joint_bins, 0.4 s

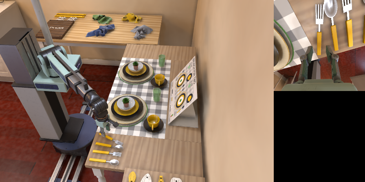R joints 43 88 74 74 0 -88 -23, 498 -413 62, 1 0 -100, -33 -94 0, 40. Torso joints 599. Camera 855 -1214 1181, -13 72 -68, 99 14 -4

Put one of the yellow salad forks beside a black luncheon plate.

128 117 130 130 127 138 138 106 128
